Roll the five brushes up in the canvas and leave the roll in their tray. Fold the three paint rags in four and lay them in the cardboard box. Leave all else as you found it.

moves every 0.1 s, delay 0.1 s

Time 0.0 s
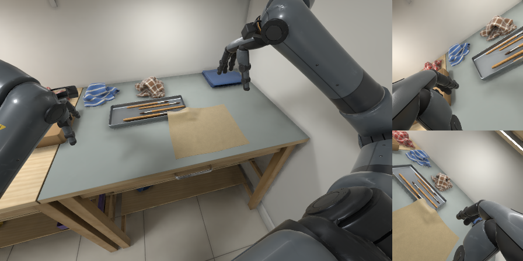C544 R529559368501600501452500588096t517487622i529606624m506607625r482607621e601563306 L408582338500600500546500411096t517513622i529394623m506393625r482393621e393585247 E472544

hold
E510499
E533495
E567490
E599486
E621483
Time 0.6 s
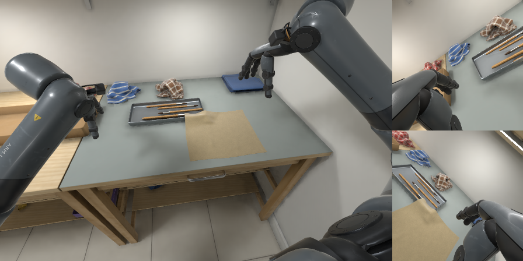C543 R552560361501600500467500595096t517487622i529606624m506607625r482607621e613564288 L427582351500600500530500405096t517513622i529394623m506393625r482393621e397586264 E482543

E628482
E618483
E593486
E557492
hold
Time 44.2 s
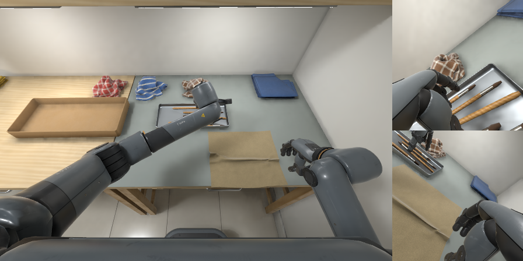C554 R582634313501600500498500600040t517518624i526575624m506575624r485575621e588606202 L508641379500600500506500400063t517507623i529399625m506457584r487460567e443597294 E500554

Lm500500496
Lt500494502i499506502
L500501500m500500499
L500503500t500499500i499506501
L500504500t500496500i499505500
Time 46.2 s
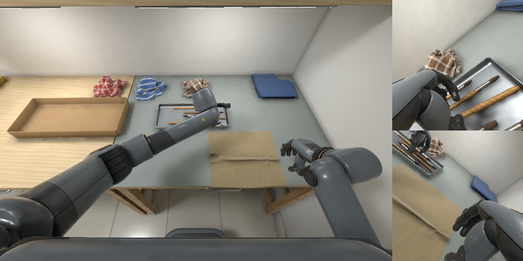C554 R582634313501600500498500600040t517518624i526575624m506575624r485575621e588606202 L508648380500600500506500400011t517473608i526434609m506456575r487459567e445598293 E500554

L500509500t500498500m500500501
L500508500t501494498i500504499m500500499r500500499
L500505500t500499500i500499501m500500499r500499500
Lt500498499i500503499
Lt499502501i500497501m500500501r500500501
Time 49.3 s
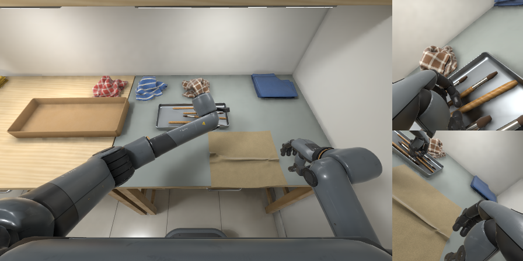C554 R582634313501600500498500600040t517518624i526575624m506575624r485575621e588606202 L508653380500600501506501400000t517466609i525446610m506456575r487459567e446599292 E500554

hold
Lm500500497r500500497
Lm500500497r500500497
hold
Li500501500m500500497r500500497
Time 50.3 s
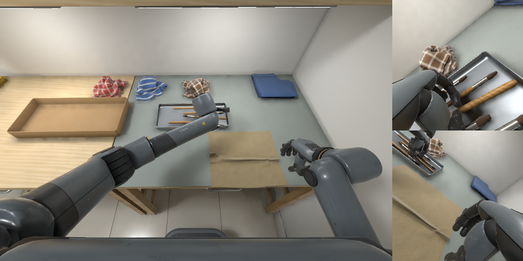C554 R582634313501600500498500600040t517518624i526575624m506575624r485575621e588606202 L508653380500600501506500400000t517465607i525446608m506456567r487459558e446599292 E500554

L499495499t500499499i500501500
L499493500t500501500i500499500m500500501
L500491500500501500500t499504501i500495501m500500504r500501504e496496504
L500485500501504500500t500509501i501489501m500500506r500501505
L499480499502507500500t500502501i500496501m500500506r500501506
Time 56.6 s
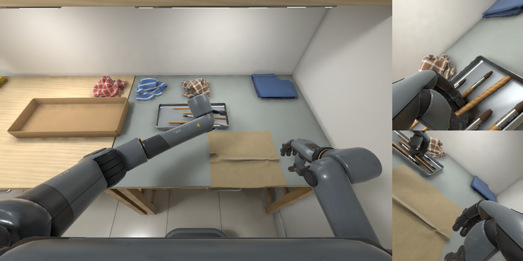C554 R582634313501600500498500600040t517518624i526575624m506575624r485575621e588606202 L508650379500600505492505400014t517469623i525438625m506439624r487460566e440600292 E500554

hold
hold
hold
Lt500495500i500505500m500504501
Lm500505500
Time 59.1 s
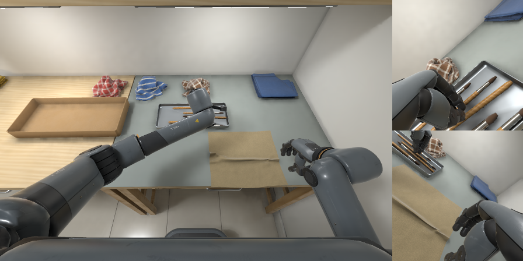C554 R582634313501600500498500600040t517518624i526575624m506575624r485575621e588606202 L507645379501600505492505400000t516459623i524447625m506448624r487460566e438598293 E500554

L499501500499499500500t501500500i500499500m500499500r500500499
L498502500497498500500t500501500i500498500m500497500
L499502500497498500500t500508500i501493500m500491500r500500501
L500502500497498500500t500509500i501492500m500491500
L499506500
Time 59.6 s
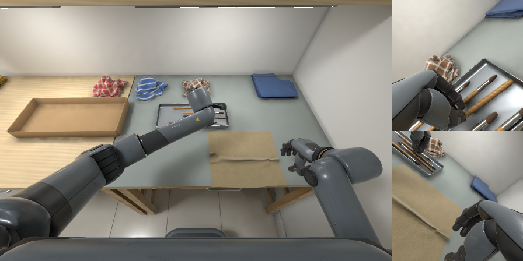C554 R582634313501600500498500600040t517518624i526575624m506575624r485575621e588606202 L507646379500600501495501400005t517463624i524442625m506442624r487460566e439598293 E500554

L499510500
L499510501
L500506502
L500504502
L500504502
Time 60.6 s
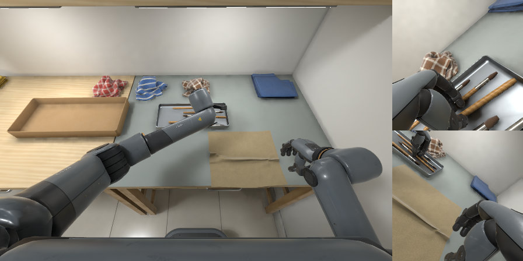C554 R582634313501600500498500600040t517518624i526575624m506575624r485575621e588606202 L507650382500600501498501400013t517469624i525439624m506440624r487460567e443598294 E500554

L499504501499499500500t500503500i501494500m500492502
Li500495501m500492502
Lt500502500i501494501m500491502
Lt500504500i501492501m500489502
L499504500m500490502
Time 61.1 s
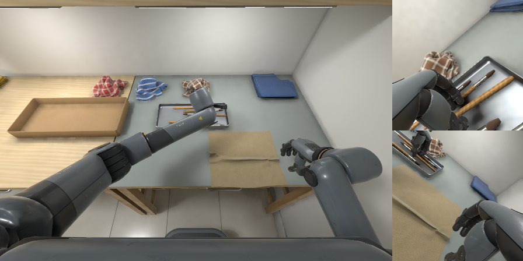C554 R582634313501600500498500600040t517518624i526575624m506575624r485575621e588606202 L507650383500600501499501400025t517473624i525431625m506431625r487460567e444597294 E500554

Li500499500m500498500
Lt500503500i500500499m500498500
Lt500504500m500498499
Li500499500
hold
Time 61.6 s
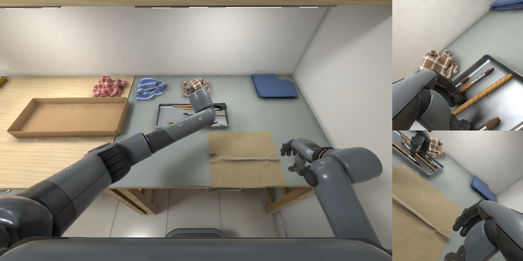C554 R582634313501600500498500600040t517518624i526575624m506575624r485575621e588606202 L507650382500600500499500400034t517478623i526428624m506426625r487460567e444597294 E500554

Lt500505500i500497500m500498500
Lt500506500i500496500
L500500499
hold
Lt500503500i500497500m500498500
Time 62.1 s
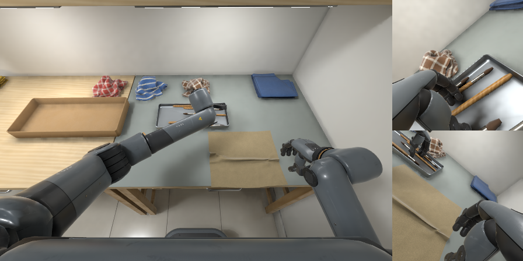C554 R582634313501600500498500600040t517518624i526575624m506575624r485575621e588606202 L507650382500600500499500400043t517483623i526424625m506424624r487460567e444597294 E500554

Lt500503500i500496500m500496500
Lm500497500
hold
Lt500502500i500498500m500497500
Lt500504500i500496500m500496500
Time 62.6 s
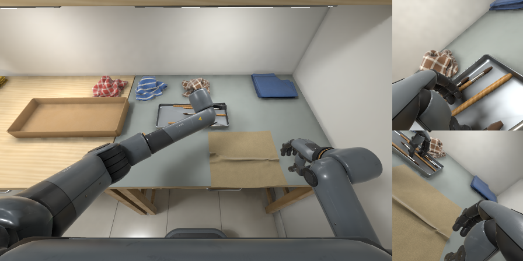C554 R582634313501600500498500600040t517518624i526575624m506575624r485575621e588606202 L507650382500600500499500400050t517486623i527420625m506420624r487460567e443597294 E500554

L500500499
Li500498500
Lt500502500i500498500m500498500
Lt500504500i500496500m500496500
hold
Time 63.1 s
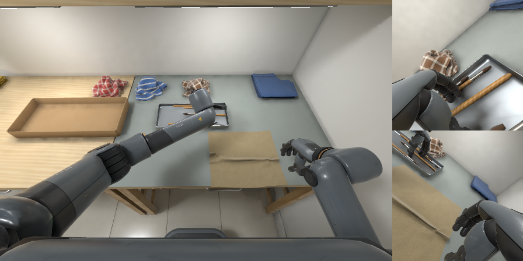C554 R582634313501600500498500600040t517518624i526575624m506575624r485575621e588606202 L507650382500600500499500400058t516491623i527416625m506416624r487460567e443598294 E500554

Li500498500
Lm500498500
hold
hold
Lm500499501
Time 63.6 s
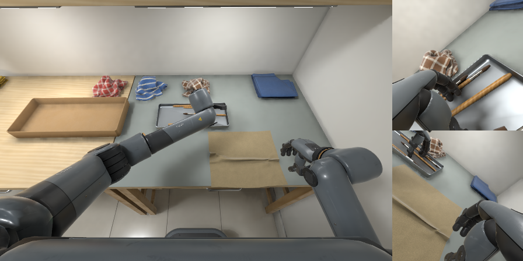C554 R582634313501600500498500600040t517518624i526575624m506575624r485575621e588606202 L507650382500600500499500400064t516494623i527413625m506413624r487460567e443598294 E500554

hold
hold
Lt500497500i500503500m500502500
Li500502500
L501501500t501485500i499507500m500507499r500500498
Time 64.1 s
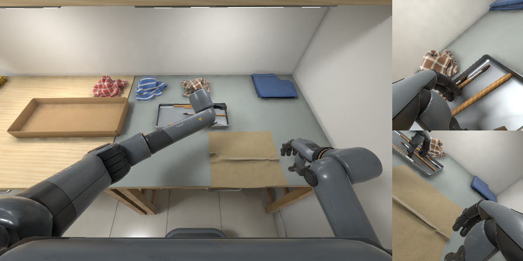C554 R582634313501600500498500600040t517518624i526575624m506575624r485575621e588606202 L507650382500600500499500400062t516492623i527415625m506413625r487460567e443598294 E500554

Lt502472496i499513499m500514497r500500497
Lt502468493i499517498m500517496r500500497
Lt500510500i500496500m500497501r500500502
Lt499522503
hold
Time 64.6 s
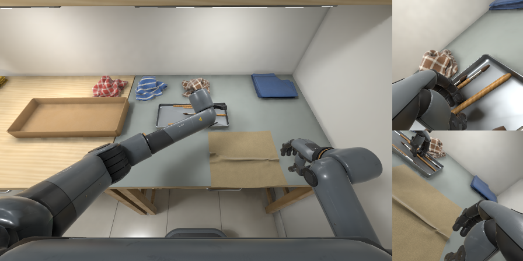C554 R582634313501600500498500600040t517518624i526575624m506575624r485575621e588606202 L507651382500600500499500400034t518474622i526425624m506423623r487460565e444598294 E500554

Li501494501
Li500499500
hold
Lm500499500
Lt500496500i500502500m500502500
Lm500501500
Lt501485499i499507500m500507499r500500498
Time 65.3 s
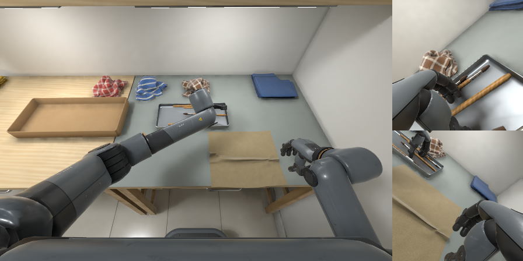C554 R582634313501600500498500600040t517518624i526575624m506575624r485575621e588606202 L507650382500600500499500400053t517488624i527418625m506418624r487460567e444598294 E500554

L500500499t502473494i499514498m500514497r500500497
Lt503464489i498519496m500519495
L501500500t503472491i499517497m500516496r500500497
Lt498514505i500496502m500496503r500500503
L501500499t498524508i501493503m500494504
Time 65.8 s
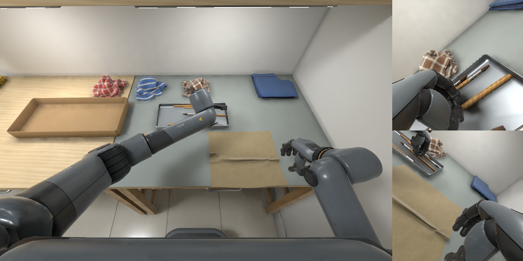C554 R582634313501600500498500600040t517518624i526575624m506575624r485575621e588606202 L507650382500600500499500400000t519454616i525437622m506437621r487460563e444598294 E500554

L501500499t498516506i500495502m500495503r500500503
L501499499t500497500i500503500m500503500r500500499
Lt500490498i500504499m500504499r500500497
L500500499t501490498i500505499m500505499
Lt500503501i500500501m500500501r500500502
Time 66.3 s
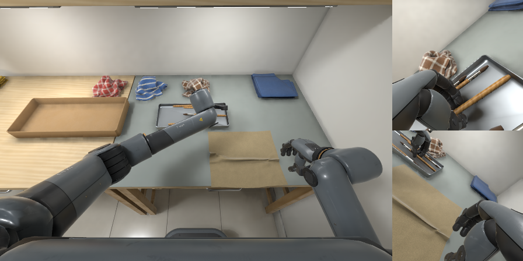C554 R582634313501600500498500600040t517518624i526575624m506575624r485575621e588606202 L508650381500600500499500400015t517466622i525434624m506434624r487460565e444598293 E500554

Lt499503502i500502501m500503501
L500500500i500503501m500503501r500500502
Li500505500m500504500
Lt501491497i500505498m500504498r500500499
Lt502482494i499509497m500508497r500500497
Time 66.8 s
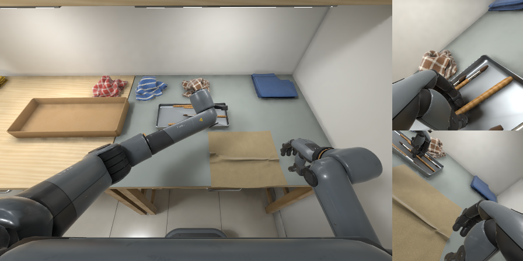C554 R582634313501600500498500600040t517518624i526575624m506575624r485575621e588606202 L508650381500600500499500400013t517467624i525439625m506438624r487460567e444598293 E500554

Lt500501500i500500501m500500501r500500501
Lt500503501i500499501m500499501r500500501
Lt500501500i500501499m500501499r500500499
Lt500496499m500503499r500500497
Lr500500497
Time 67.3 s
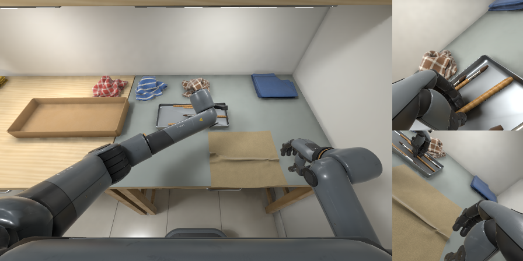C554 R582634313501600500498500600040t517518624i526575624m506575624r485575621e588606202 L508650381500600500499500400007t517464622i525441624m506440624r487460565e444598293 E500554

Lr500500497
Li500501500r500500497
Lt501498499m500502499
L500499500t500499500m500501500r500500501
L501498500t500501500i500500499m500499500r500500502
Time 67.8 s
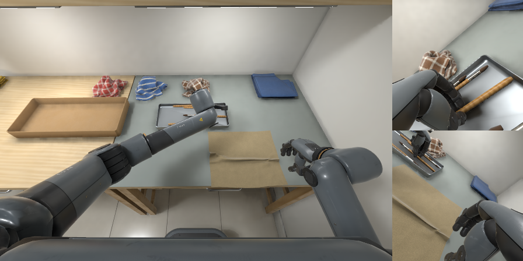C554 R582634313501600500498500600040t517518624i526575624m506575624r485575621e588606202 L508650381500600500499500400006t517463622i525441624m506440624r487460561e444598293 E500554

L501498500t500501500i500499500
L501496500t500502500i500497500m500498500
L500484499t500505500i500496501m500496500r500500501
L497472498t500506501i500496501m500496500r500500502
L485475496t500505501i500497501r500500503
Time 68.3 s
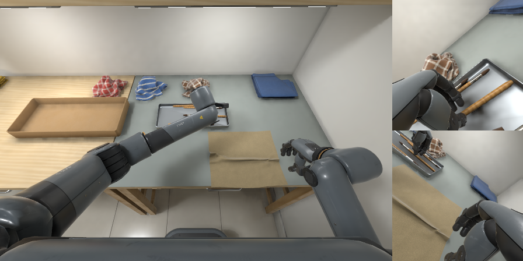C554 R582634313501600500498500600040t517518624i526575624m506575624r485575621e588606202 L508645381500600500499500400012t517466622i525438624m506437624r487460563e443597294 E500554

L471487494t500503501e471501495
L463495493t500502500i500499500
L462497492i500499500r500500501
L463497492t500501500
L463496492
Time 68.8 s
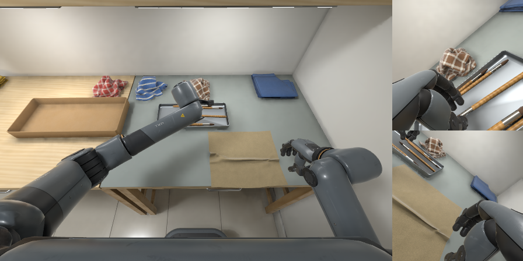C554 R582634313501600500498500600040t517518624i526575624m506575624r485575621e588606202 L492640377500600500499500400019t517471623i525436624m506435624r487460566e429599290 E500554

L463496493
L462496494
L464496493e472497487
L465496493
L465495492
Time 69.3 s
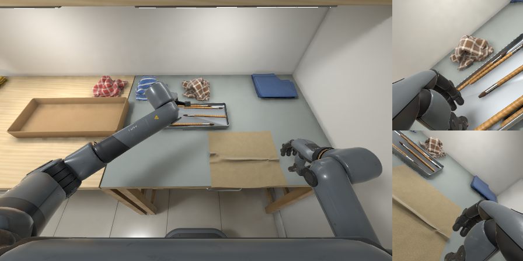C554 R582634313501600500498500600040t517518624i526575624m506575624r485575621e588606202 L472637373500600500499500400020t517471623i525435624m506435624r487460567e414599283 E500554

L464496490
L463496491
L465496493
L477498495
hold
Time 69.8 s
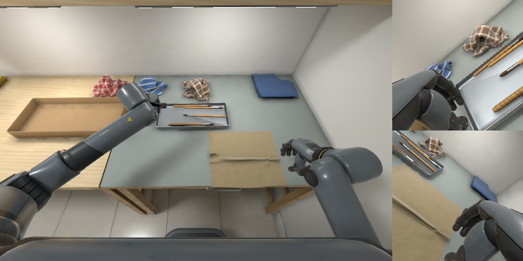C554 R582634313501600500498500600040t517518624i526575624m506575624r485575621e588606202 L453635369500600501499501400020t517471623i525435624m506435624r487460567e401597273 E500554

L499500500
hold
hold
Rt500497500i500504501m500497499
Rt500488501i501513502m500484490r501490496
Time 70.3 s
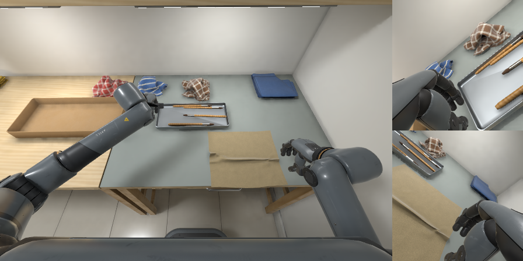C554 R582634313501600500498500600040t517518624i526575624m506575624r485575621e588606202 L452635369500600500499500400020t517471623i525435624m506435624r487460567e399596272 E500554

Rt500478500i502523501m500471471r502473480
Rt500475499i502523499m500475460r502468461
Rt501480497i502517497m500487465r501480456
Ri501508498m500497484r500492471
Rt500495499m500498493
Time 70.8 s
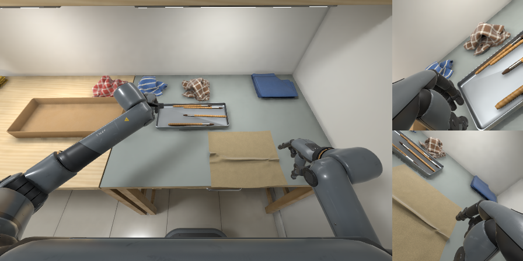C554 R582634313501600500498500600068t517490623i529604624m506544580r487541576e588606202 L452635369500600500499500400020t517471623i525435624m506435624r487460567e400596272 E500554

Rm500500496r500499494
R499500501t500504501i500499500
R491500509t500503501i500497501m500500498
R480501519t500516504i499485504m500500498r500500497
R475501525500501500500t500505501i500493501m500499500r500500499
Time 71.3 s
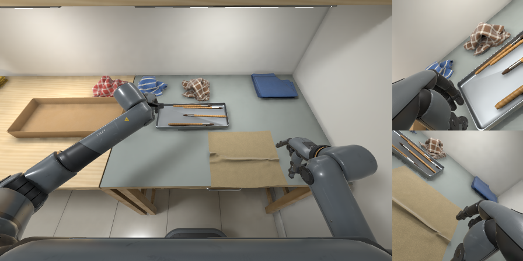C554 R580634316501600500498500600067t517490623i529603624m506544575r487540567e588607204 L452635369500600500499500400020t517471623i525435624m506435624r487460567e399596273 E500554

R474502526t500506502i500492502m500500499
R473501526500501500500t500496499i501506498m500500501
R473500525500501500500t500502499i500502498
R474500524501501500500t500507498i500497498
R474501524501501500500t500510495
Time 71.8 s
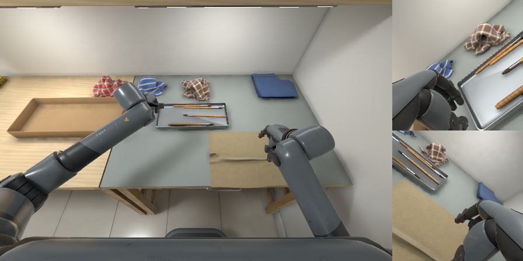C554 R565635329501600500500500600055t517498624i528595626m506544575r487540566e587614222 L452635369500600500499500400020t517471623i525435624m506435624r487460567e400596272 E500554

R474502524500501500500t500510490i500493493
R474501524500501500500t500506492i500491488
R474501525t500504493i500490486
R473501525500501500500t500505492i500496492
R473501524i500496495
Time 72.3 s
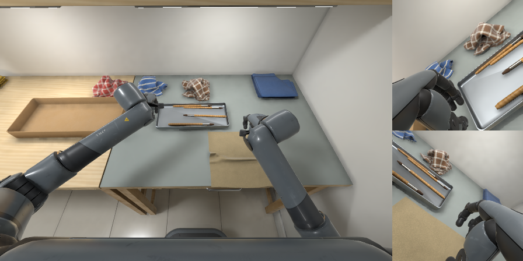C554 R551636342501600500502500600034t517511613i527579612m506544575r487540566e581618238 L452635369500600500499500400020t517471623i525435624m506435624r487460567e400596272 E500554

R473502523501501500500t500504496i500496498
R474503524501501501500t500505499i500495499
R476504524i500495500
R477505525500501500500t500505500i500495500
R477507526i500495500
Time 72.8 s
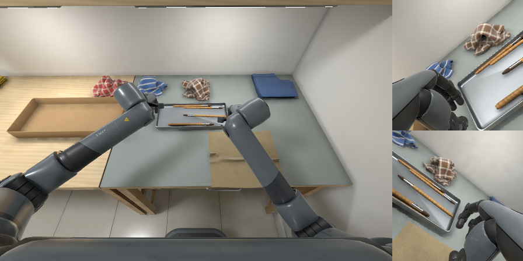C554 R538638355501600500504500600024t517518608i526573609m506544575r487540566e572619253 L452635369500600500499500400020t517471623i525435624m506435624r487460567e400596272 E500554

R477507525501501500500t500503500
R478507524501501500500t500503500i500496500e489493523
R478506523501501500500e494490525
R476507523501501501500t500503500i500497500e498488527
R477507523500502501500t500503500e494488527
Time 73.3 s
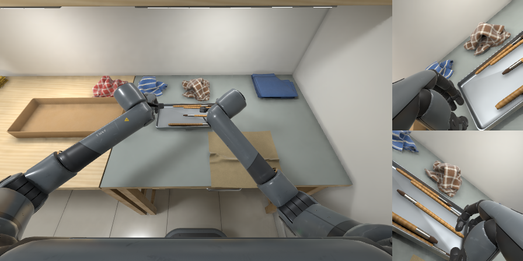C554 R525642369501600500506500600016t518523608i526567609m506544575r487540566e566615267 L452635369500600500499500400020t517471623i525435624m506435624r487460567e400596272 E500554

R478506524t500503500i500497500e491487526
R478506525501501500500t500503500e490485526
R479506524501501500500t500503499i500499499e492482527
R486504516t500504498i499494498m500500498r500500499e496487519
R495501507t500499500i500499500m500500499r500500501
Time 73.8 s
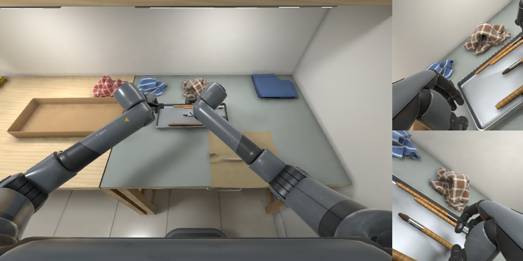C554 R514645381501600500508500600009t518528608i526564609m506544575r487540566e561607282 L452635369500600500499500400020t517471623i525435624m506435624r487460567e400596272 E500554

Rt499500500i500499500
Ri500503501m500500501r500500501
Rt500501500
hold
R500503500500501500500
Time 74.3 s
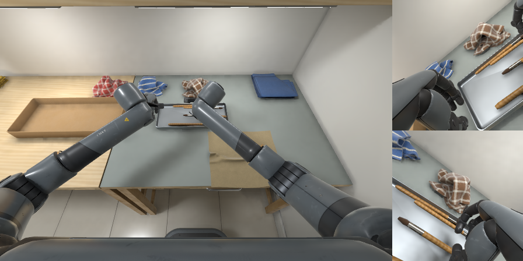C554 R513645382501600500509500600008t517529607i525564609m506544575r487540567e561606284 L452635369500600500499500400020t517471623i525435624m506435624r487460567e400596272 E500554

R500510500500502500500
R499516501500503500500e502498503
R499518501500503500500e504496505
R500516501500503500500e501498502
R500512500e499500499
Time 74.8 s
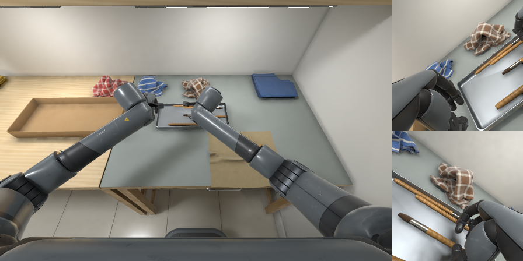C554 R513652382501600500513500599008t517529607i525564609m506544575r487540567e562605285 L452635369500600500499500400020t517471623i525435624m506435624r487460567e400596272 E500554

R500508499
R500507499
R500507499
hold
hold
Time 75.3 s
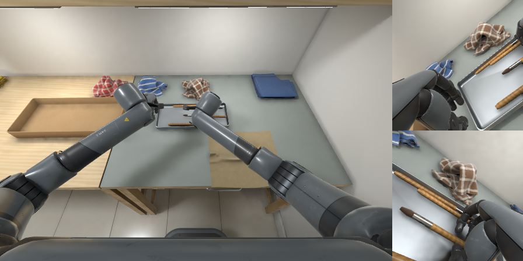C554 R513656382501600500514500599008t517529607i525564609m506544575r487540567e561606285 L452635369500600500499500400020t517471623i525435624m506435624r487460567e400596272 E500554

hold
R500501500
R500502500
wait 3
R500501500
hold
hold
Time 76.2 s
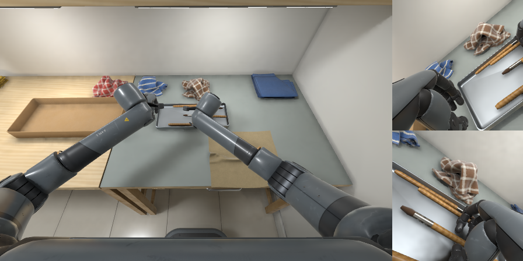C554 R513657382501600500514500599008t517529607i525564609m506544575r487540567e561606284 L452635369500600500499500400020t517471623i525435624m506435624r487460567e400596272 E500554

R500502500
hold
R500502500
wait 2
Rt500504500i500495500
R500501500
hold
Rt500502501i500496501
Ri500496501
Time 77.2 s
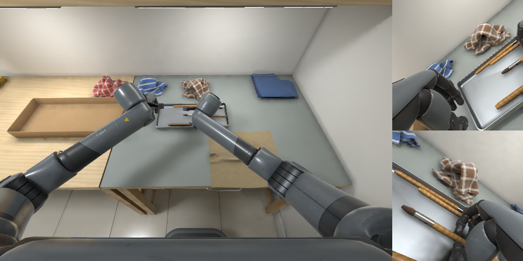C554 R513657382501600500514500599002t518533607i525559608m506544575r487540567e561606284 L452635369500600500499500400020t517471623i525435624m506435624r487460567e400596272 E500554

Rt500502500i500495500
Rt500499499i500499499r500500499
Rt500502498i500498497m500500497r500500497
Ri500498498
Rt501504499i500497499m500500497r500500497
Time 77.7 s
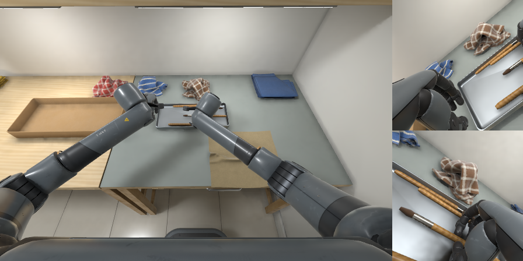C554 R513657382501600500514500599000t517533607i525556608m506544573r487540565e561606284 L452635369500600500499500400020t517471623i525435624m506435624r487460567e400596272 E500554

Rm500500497r500500497
Rm500500497r500500497
Ri500497499m500500497r500500497
R500497500m500500497r500500497
R500493500
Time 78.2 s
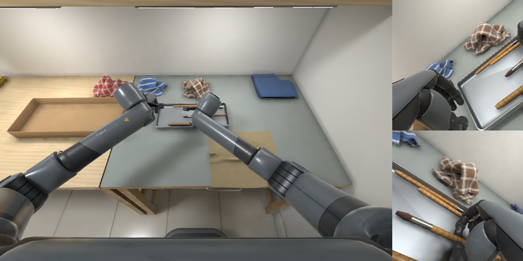C554 R513657382501600500514500599000t517534607i525556608m506544568r487540560e561606285 L452635369500600500499500400020t517471623i525435624m506435624r487460567e400596272 E500554

R499490501i500496499m500500497r500501499
R498489501
R498490500
R499490499t501504499r500501499
R500490499
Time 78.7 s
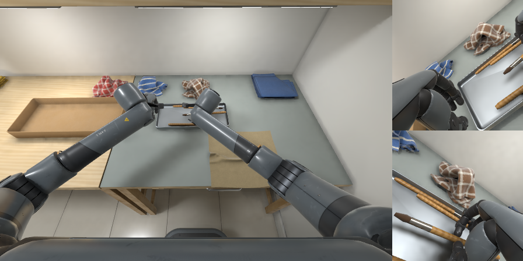C554 R512652382501600500514500599000t517534607i525555609m506544565r487541559e561605285 L452635369500600500499500400020t517471623i525435624m506435624r487460567e400596272 E500554

R499491500
R499495500
hold
hold
hold
R508491486500501500500
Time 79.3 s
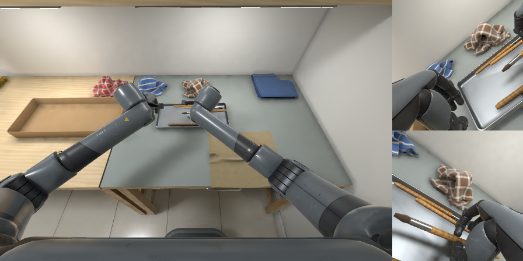C554 R512649382501600500514500599000t517534607i525555609m506544565r487542558e561605285 L452635369500600500499500400020t517471623i525435624m506435624r487460567e400596272 E500554

R516483473500502500500 L502500500t500501500i500499500m500499500
R521487467500502500500 L509500498
R521495468e524511477 L517500496i500499500m500499500
R521501471499501500500e523509477 L520502496i500499500
R521502473499502500500e520507476 L521502496t500501500i500499500m500499500
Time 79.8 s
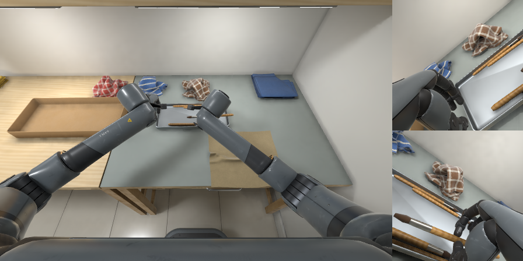C554 R519644370501600501516499599000t517534607i525555609m506544565r487542558e570610276 L456635368500600500499500400021t516472623i525434624m506434624r487460567e401597273 E500554

R520501472 L520502495
R519500470500501499500 L520502494t500502500i500499500m500498500
R519500470500501499500 L520503494i500499500
R519500471 L521502495i500498500e509503506
R519501472499501500500 L521502495i500499500
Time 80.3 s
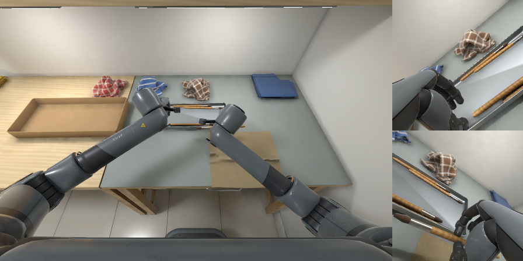C554 R530645355501600501518499598000t517534607i525555609m506544565r487542558e580614262 L467637366500600500499500400025t516474623i525433624m506432624r487460567e407600275 E500554

R519501471499502500500 L520502495t500501500i500499500m500499500
R519501471 L519503494
R518501471500501500500e518496472 L519502494t500502500i500499500m500499500
R518501472500501500500 L520502494
R518501471 L521502495i500498500m500499500
